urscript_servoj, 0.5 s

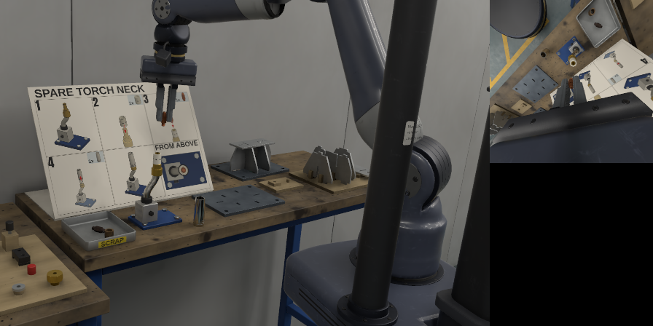R joints -34 36 63 0 76 -136, 506 294 240, 6 3 -100, 17 98 4, 10. Torso joints 542. Base. Camera -654 675 513, 86 -43 -29, -43 -90 8
servoj([-0.5852, 0.6317, 1.1058, -0.0081, 1.3318, -2.3789])
rq_move(232)
set_torso([0.542])
set_base([0.000, 0.000, 0.0000])

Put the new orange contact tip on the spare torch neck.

servoj([-0.6130, 0.7126, 1.0777, -0.0009, 1.3533, -2.4895])
rq_move(255)
set_base([0.000, 0.000, 0.0002])
